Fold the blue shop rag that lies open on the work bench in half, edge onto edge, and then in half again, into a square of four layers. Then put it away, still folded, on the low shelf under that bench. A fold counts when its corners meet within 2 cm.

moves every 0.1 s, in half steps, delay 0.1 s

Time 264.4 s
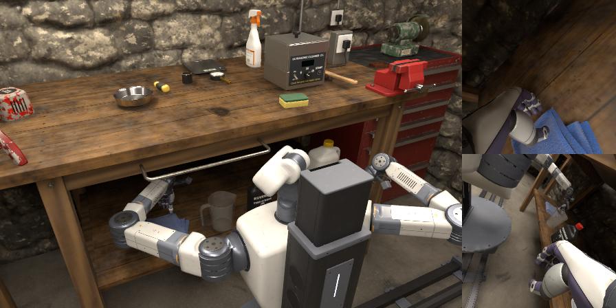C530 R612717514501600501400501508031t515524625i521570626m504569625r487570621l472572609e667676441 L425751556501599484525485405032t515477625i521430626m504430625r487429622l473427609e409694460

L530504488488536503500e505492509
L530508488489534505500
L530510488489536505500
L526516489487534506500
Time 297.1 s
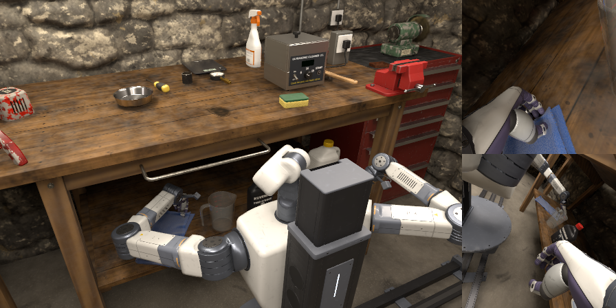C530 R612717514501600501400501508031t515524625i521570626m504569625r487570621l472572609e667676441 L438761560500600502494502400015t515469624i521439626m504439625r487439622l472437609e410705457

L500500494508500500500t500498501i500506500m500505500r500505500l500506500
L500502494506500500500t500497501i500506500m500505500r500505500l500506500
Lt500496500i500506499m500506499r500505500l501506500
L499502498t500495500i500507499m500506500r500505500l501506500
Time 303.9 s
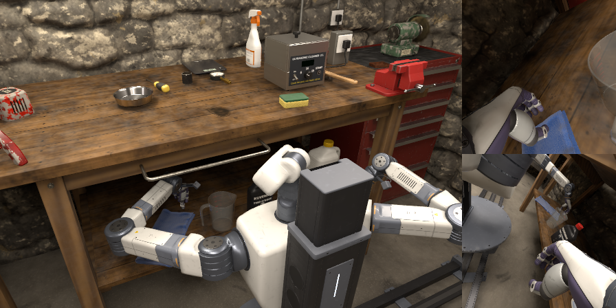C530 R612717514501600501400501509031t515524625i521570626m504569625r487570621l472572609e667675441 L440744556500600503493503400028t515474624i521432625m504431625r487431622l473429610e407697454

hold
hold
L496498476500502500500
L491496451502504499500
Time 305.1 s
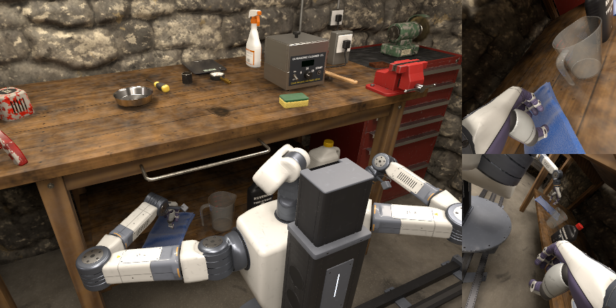C530 R612717514501600501400501509031t515524625i521570626m504569625r487570621l472572609e667675441 L433743519500600506487506401028t515474624i521432625m504431625r487431622l473429610e400693418

L489524406
L490526408
L490524418
L492522432
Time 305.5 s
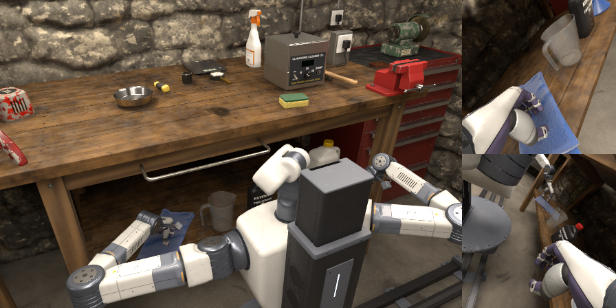C530 R612717514501600501400501509031t515524625i521570626m504569625r487570621l472572609e667675441 L431748500501600505486505401028t515474624i521432625m504431625r487431622l473429610e403690397

L494518448
L496512462
L499506480
hold
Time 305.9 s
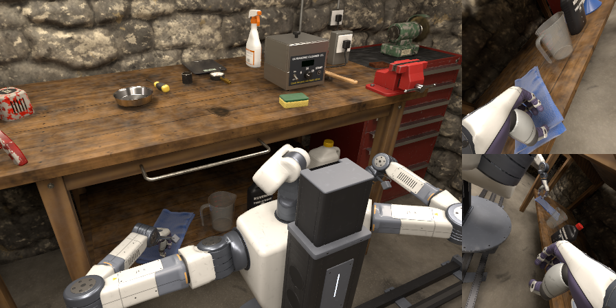C530 R612717514501600501400501509031t515524625i521570626m504569625r487570621l472572609e667675441 L430751490501600505485505401028t515474624i521432625m504431625r487431622l473429610e407686386

hold
hold
L503516505499496502500
L506530509497494503500
L509538510496492501500
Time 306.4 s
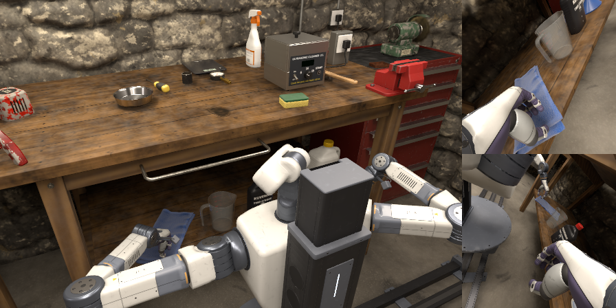C530 R612717514501600501400501508031t515524625i521570626m504569625r487570621l472572609e667675441 L430752490501600505487505401028t515474624i521432625m504431625r487431622l473429610e407686386

L508536508498490501500
L505530503
L502520499502498499500
L499512498
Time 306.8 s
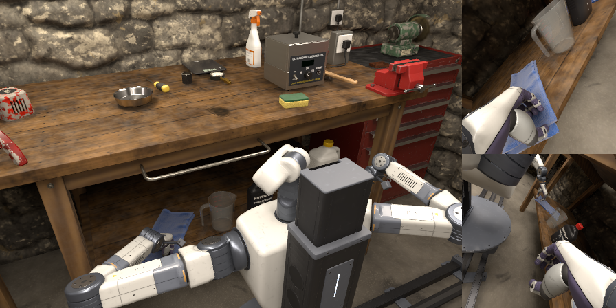C530 R612717514501600501400501508031t515524625i521570626m504569625r487570621l472572609e667675441 L432759491500600503492503400028t515474624i521432625m504431625r487431622l473429610e405688390

L500508500
hold
hold
hold
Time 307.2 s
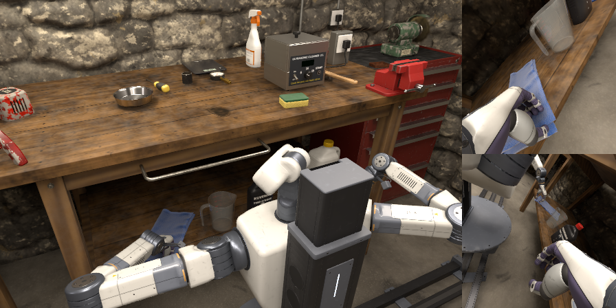C530 R612717514501600501400501508031t515524625i521570626m504569625r487570621l472572609e667675441 L432761491500600504492504400028t515474624i521432625m504432625r487431622l473429610e405689390

L499502498502500499500
Lr500503500l500504500
L498504501502500499500t501493498i500504499m500502499r500506500l500506500
L499502504502500499500t501486496i499508498m500504498
L500502506502500499500t502481495i499510498m500505499
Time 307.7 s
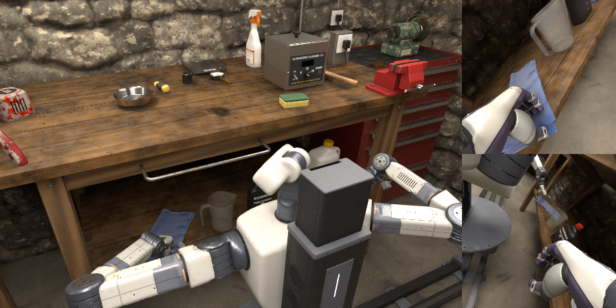C530 R612717514501600501400501508031t515524625i521570626m504569625r487570621l472572609e667675441 L432761491500600505492505400026t515473624i521433625m504432625r487434622l473433610e405688390

L500500506502500499500m500504499
L502500506i500506499m500504500r500501500l500502500
L502500506502500501500t500494498i500507498m500504499r500502500l500503500
L500500506t500494498m500504500r500503500l500503500
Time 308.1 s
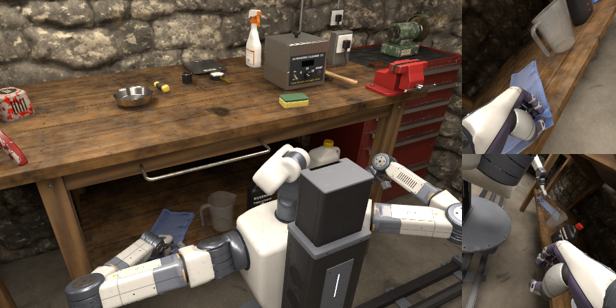C530 R612717514501600501400501508031t515524625i521570626m504569625r487570621l472572609e667675441 L432761492501600507492507401005t517458620i520439624m504437624r487438622l473435610e405689390

L500500506502500499500t500493498i500507498r500503500l500503500
L500500506m500502500
L502500506t500493498i500508498m500503500r500502500l500502500
Lt500492498i500509498r500502500
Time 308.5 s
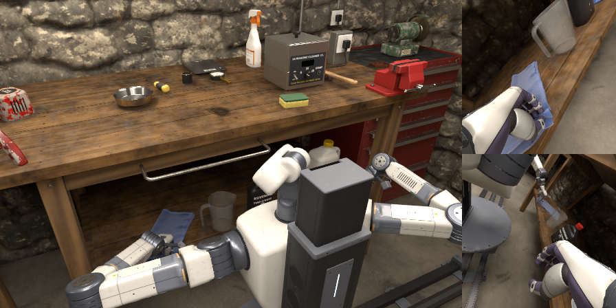C530 R612717514501600501400501508031t515524625i521570626m504569625r487570621l472572609e667675441 L432761494501600508492508401003t517457620i521439624m504440624r487441622l472439610e405689391

Lm500503499l500502500
Lt500491497i500510497m500503499r500502500l500502500
Lm500504499r500502500l500502500
Lt500491496i499511496r500502500
Ll500501500
L500502500t500490497r500501500l500501500
hold
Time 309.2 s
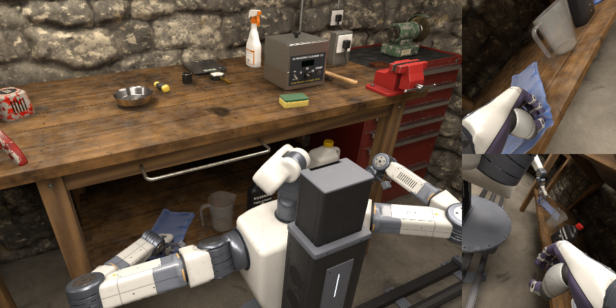C530 R612717514501600501400501509031t515524625i521570626m504569625r487570621l472572609e667675441 L432761494501600508492508401001t516457621i521440625m504442624r487445622l472443610e405689391

Lt501490496r500501500
Lt501489496i500512497m501504499r500502500l500501500
hold
L500498500i499512496
L500492500t500488495i499512496m500505498r500501500l500502500
L500486500
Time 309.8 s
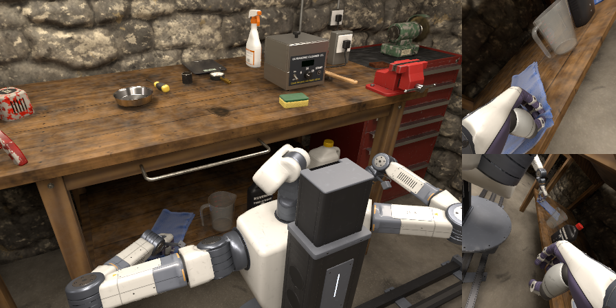C530 R612717514501600501400501508031t515524625i521570626m504569625r487570621l472572609e667675441 L432761494501600508492508401000t517457622i521441626m505443625r487447622l472444610e405689391

L500478500
L500474500i499513495r500501499
L501472502
L499480502m500505498
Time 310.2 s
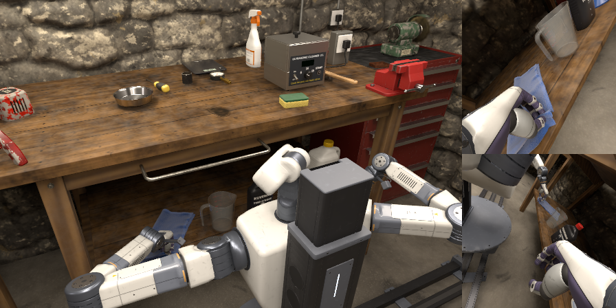C530 R612717514501600501400501508031t515524625i521570626m504569625r487570621l472572609e667675441 L432756494501600508492508401000t517457622i521441626m504444625r487448622l472446610e405688390

Lt501487495
L500498500
hold
Ll500501500
Lr500501500
L499506504494500502500
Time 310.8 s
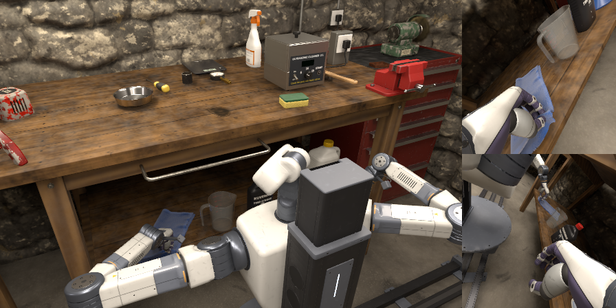C530 R612717514501600501400501508031t515524625i521570626m504569625r487570621l472572609e667675441 L432754494501600508492508401000t517457622i521441626m504444625r487448621l472446610e405688390

L500516508480500501500
L501524510480500501500
L501526504496500501500
L501522498508500500500
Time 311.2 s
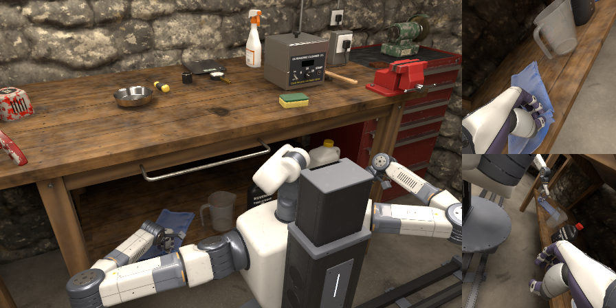C530 R612717514501600501400501509031t515524625i521570626m504569625r487570621l472572609e667675441 L432757495500600498492498400000t517457622i521441626m504444625r487449621l472447610e403690395

L501516496508500500500
L499510498t500489496i499512496m500504499r500499500l500499500
L499508496t500497499i500506498m500500499r500495501l500495500
L498506494500500500500t499510501i500497499m500493500r500489500l500492500
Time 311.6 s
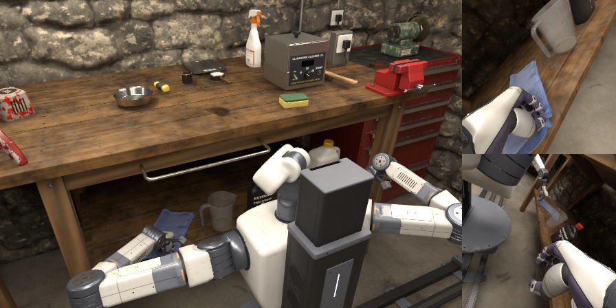C530 R612717514501600501400501508031t515524625i521570626m504569625r487570621l472572609e667675441 L432760495500600503492503400000t516457622i521441626m504444625r487449621l472447610e404691394

L498506492504500499500t499513502i500495500m500491501r500489500l500489500
L498504492506500498500t499517502i499491500m500489501r500489500l500488500
L500502492506500498500i500491500r500493500l501493500
L500502494i500490500m501493500r500494500l500493500
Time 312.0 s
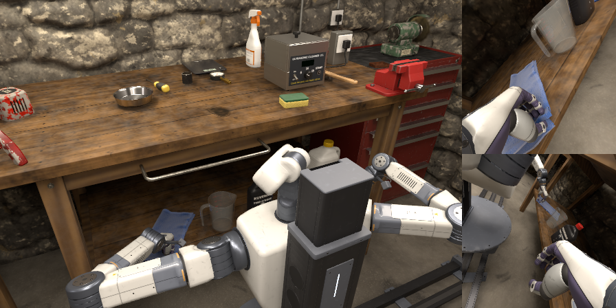C530 R612717514501600501400501508031t515524625i521570626m504569625r487570621l472572609e667675441 L432761494500600505492505400017t515469624i521437625m504436625r487437621l472435610e404690392

L500502494i500492500m501494500r500496500
L500502494
L498502494
L498500494498500501500i500499500m500499501
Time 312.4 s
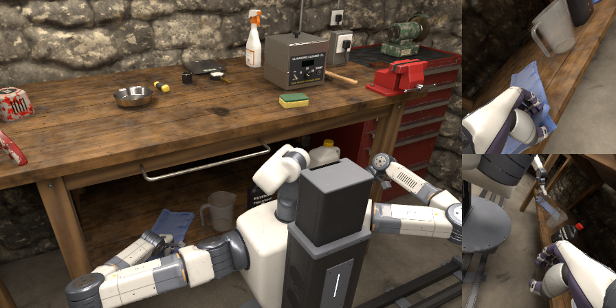C530 R612717514501600501400501508031t515524625i521570626m504569625r487570621l472572609e667675441 L432761493501600507492507401033t515476625i521427625m504429625r487430622l472428610e405689390

Lt500497499i500498500m500498500r500502500l500502500
L499498496t501492499i500502500m500501500
L499492498t501488497i500505499m500503499
L501482498t501485496i500508499m500505499
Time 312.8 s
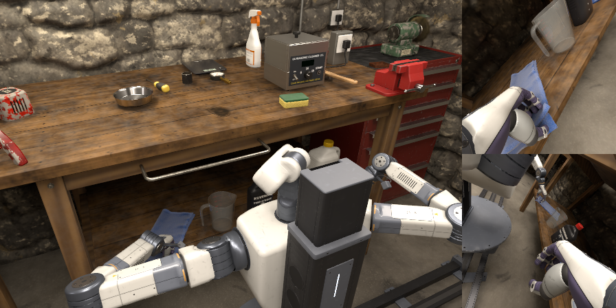C530 R612717514501600501400501509031t515524625i521570626m504569625r487570621l472572609e667675441 L432761492500600506492506400032t515473624i521426625m504427625r487432622l472430610e405688390

L501472498t501488496i500507499
L500462500500506500500t500495499i500503500r500501500l500501500
L502452506500516500500t500502501i500500501r500502500l500502500
L502460508500520500500t499506503i500498501m500500501
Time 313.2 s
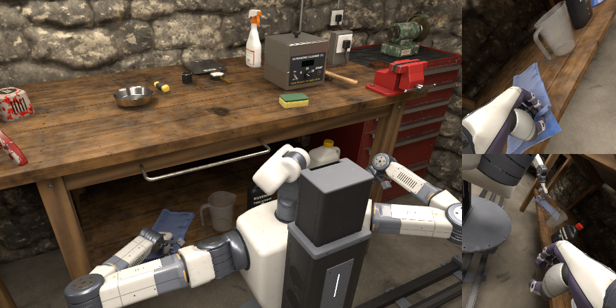C530 R612717514501600501400501509031t515524625i521570626m504569625r487570621l472572609e667675441 L432755491500600506491506401011t516459620i521434624m505432624r487432621l472430610e406687388

L502478506t499506502r500502500l500502500
Li500499500r500502500
Lt500512501i500499500m499499500r500496500l500496500
Lt500511501
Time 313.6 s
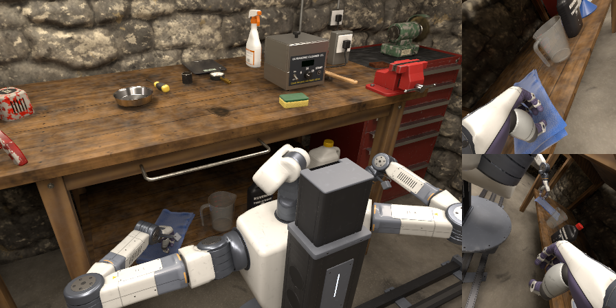C530 R612717514501600501400501508031t515524625i521570626m504569625r487570621l472572609e667675441 L432750492501600506482506402018t515465623i521432625m505432625r487435621l472433610e406687388

Lm500499500
Lt500503501
hold
L502500499500508500500
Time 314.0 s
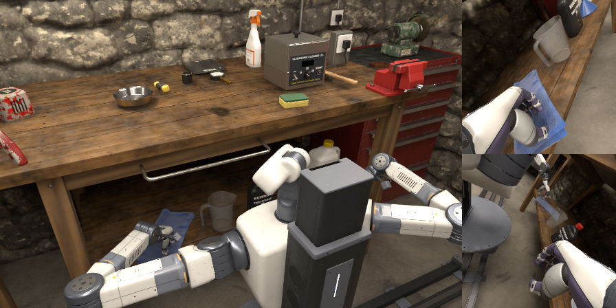C530 R612717514501600501400501508031t515524625i521570626m504569625r487570621l472572609e667675441 L432750492501600506482506402029t515476624i521431625m504431625r487430622l472428610e406687388

L502500501498518501500
L505500503498526501500
L507500502498532501500
L507498502498536501500
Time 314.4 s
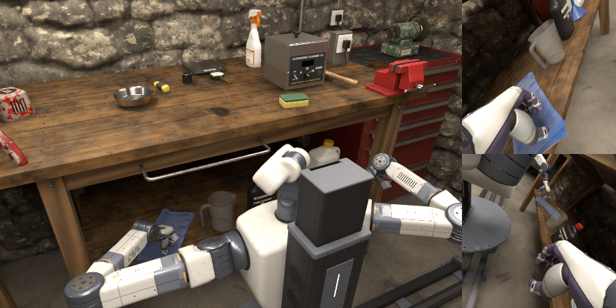C530 R612717514501600501400501508031t515524625i521570626m504569625r487570621l472572609e667675441 L433750492501600505471505404030t515476625i521431625m504431625r487430622l472428610e405687389

L507498504498536501500
L507498504499538502500
L507500504499538502500
L507500502498536501500
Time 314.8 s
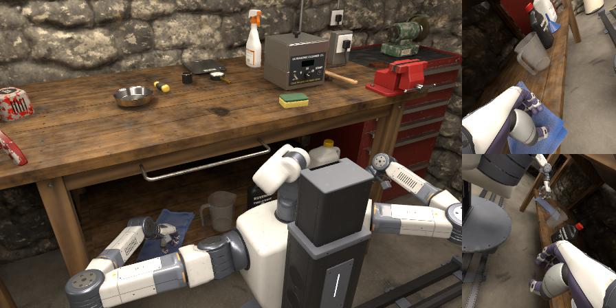C530 R612717514501600501400501508031t515524625i521570626m504569625r487570621l472572609e667675441 L435750493502600503447503415029t515476625i521431625m504431625r487430622l472428610e404689393

L507500502498536501500
L505500503499536502500e490504534
L505500503499536502500
L505502503500536500500
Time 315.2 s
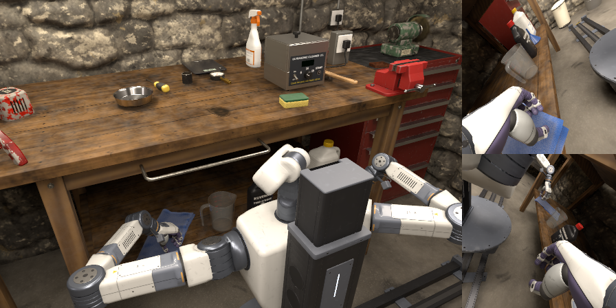C530 R612717514501600501400501508031t515524625i521570626m504569625r487570621l472572609e667675441 L436750493501600501427502432029t515476625i521431625m504431625r487430622l472428610e402691399

L503504503500536500500
L503504503498536501500
L503504503499538502500
L501506502500536500500
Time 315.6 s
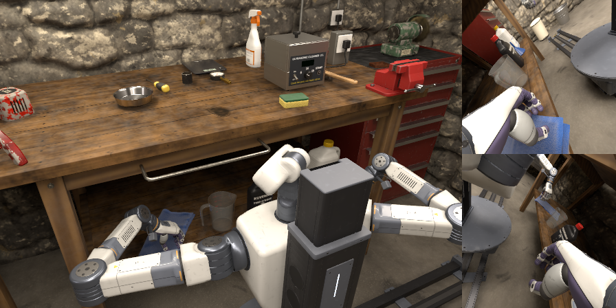C530 R612717514501600501400501509031t515524625i521570626m504569625r487570621l472572609e667675441 L437750494501600501412501453029t515476625i521431625m504431625r487430622l472428610e401692406

L501508502500536500500
L501508504500536500500
L501506504500536500500
L499506502500532500500
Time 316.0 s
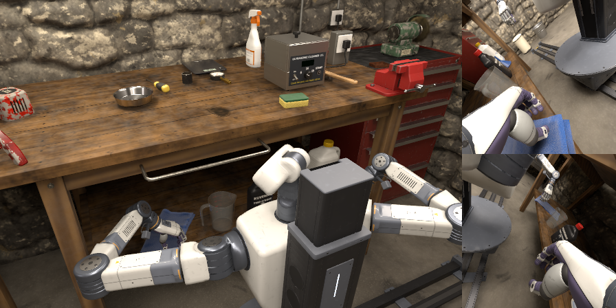C530 R612717514501600501400501508031t515524625i521570626m504569625r487570621l472572609e667675441 L437752495501600501402501479029t515476625i521431625m504431625r487430622l472428610e400695413

L498506501498528501500
L501504502499520502500
L501502502501514502500
L500502500500508500500
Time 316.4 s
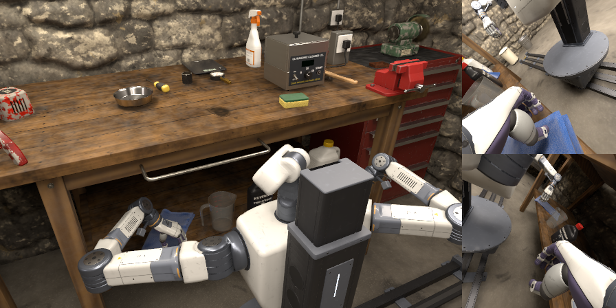C530 R612717514501600501400501508031t515524625i521570626m504569625r487570621l472572609e667675441 L437753495501600500400501499029t515476625i521431625m504431625r487430622l472428610e400697419

hold
hold
hold
L502512501e500498500
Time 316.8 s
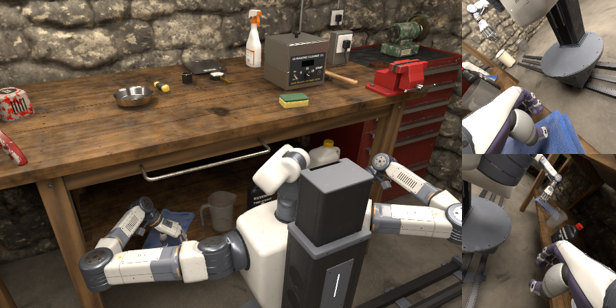C530 R612717514501600501400501508031t515524625i521570626m504569625r487570621l472572609e667675441 L437753495501600500400501503029t515476625i521431625m504431625r487430622l472428610e400697420

L504526501e501502502
L504532501e501506502
L502530499e501508502
L500524500
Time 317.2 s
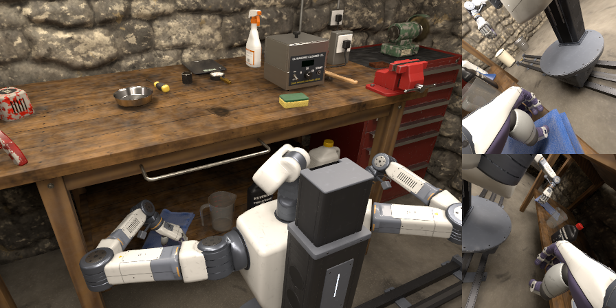C530 R612717514501600501400501508031t515524625i521570626m504569625r487570621l472572609e667675441 L438758495501600500400501502029t515476625i521431625m504431625r487430622l472428610e400698421

L500516500
L500510500
L500506500
hold
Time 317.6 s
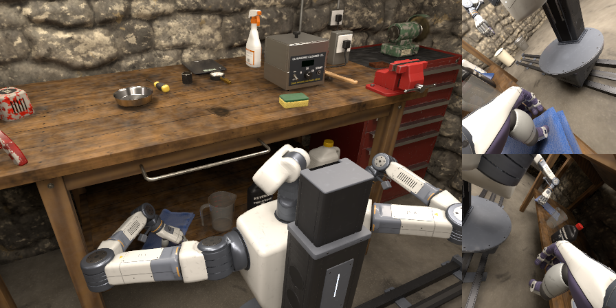C530 R612717514501600501400501509031t515524625i521570626m504569625r487570621l472572609e667675441 L438761495501600500400501502029t515475625i521431625m504431625r487430622l472428610e400699421

Lt500497500i500502500m500503500r500503500l501503500
L498502501t500494499i500501500m500501500r500505500l501505500
L496502501t500495500i500503500m500504500
L494500500501500498500i500504500m500504500r500503500
L492500500501500496500t500496500m500505500r500504500l500504500
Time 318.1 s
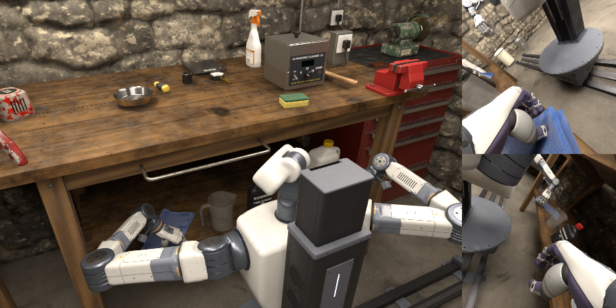C530 R612717514501600501400501508031t515524625i521570626m504569625r487570621l472572609e667675441 L437761495500600500400500502024t515472624i521433625m504433625r487434622l473432610e400699421

L492500500499500496500t500496500i500504500m500505500
L492502500498500494500t500496500i500504500m500505500r500505500l500506500
L492500500500500494500t500497500i500504500m500505500r500505500l500506500
L492500500500500494500t500496500i500504500m500505500r500505500l500506499
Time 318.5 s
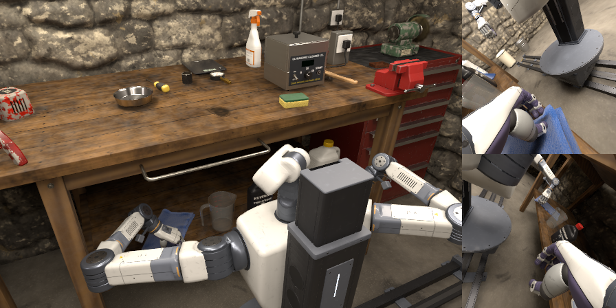C530 R612717514501600501400501508031t515524625i521570626m504569625r487570621l472572609e667675441 L436761495504600500400504502014t515467624i521438625m504439625r487439622l473437610e400699421

L494500502500500494500t500497500i500504500m500505500r500505500l500506499
L494502502t500497500i500504500m500505500r500505500l500506500
L496502499499500498500t500496500i500505500m500505500r500505500
L500500500499500498500i500505500m500505500r500506500l500505500
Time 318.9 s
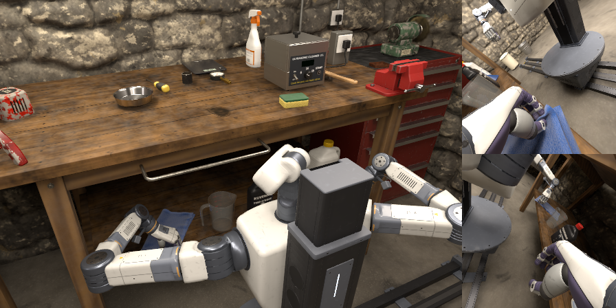C530 R612717514501600501400501508031t515524625i521570626m504569625r487570621l472572609e667675441 L434761495508600500400508502004t515463624i521442625m504445626r487445622l472445609e400699421

L500500500t500496500i500506500m500506499r500506500l500505500
Lt500494500i500507499m500507499r500505500
Lt500498500i500508499m500507499
Lt500493498i500506498m500504498
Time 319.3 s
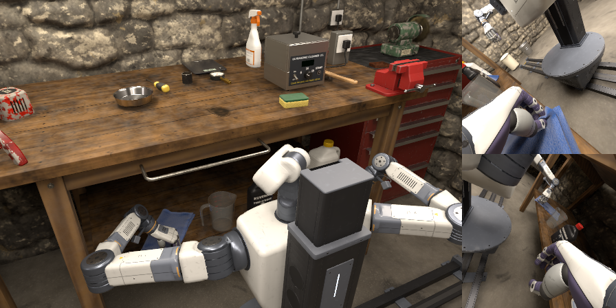C530 R612717514501600501400501509031t515524625i521570626m504569625r487570621l472572609e667675441 L434761495508600500400508502001t515463625i521445627m504448627r487452622l472450610e400699421

Lt501484495i499510497m500506497
Lt502475491i498513495m501508495
Lt502473490i498514495
L498492501
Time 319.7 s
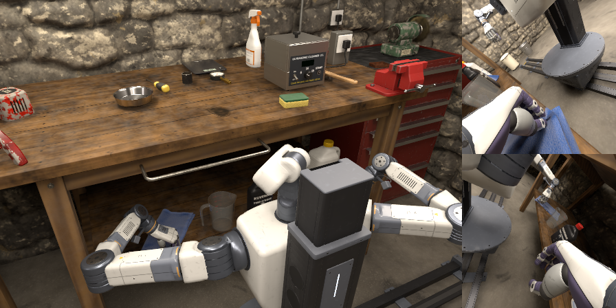C530 R612717514501600501400501508031t515524625i521570626m504569625r487570621l472572609e667675441 L434761495508600500400508502000t515463626i521448626m504449627r487453622l472451609e400699421

L496482501
L494476500
L493474496
L492472494
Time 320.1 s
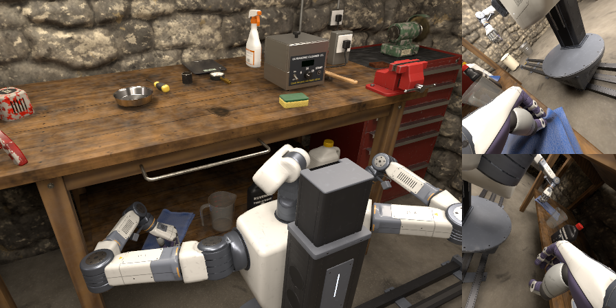C530 R612717514501600501400501509031t515524625i521570626m504569625r487570621l472572609e667675441 L433757495508600500400508502000t515463626i521448626m504449627r487453622l472451609e400699420

L493474496
L495484497
hold
hold
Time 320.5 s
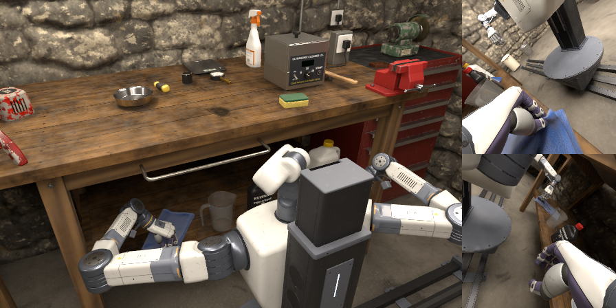C530 R612717514501600501400501509031t515524625i521570626m504569625r487570621l472572609e667675441 L432753494508600500400508502000t515463626i521448626m504449627r487453622l472451609e400697419

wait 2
L497488497
L494476493
L493472489
L494480487
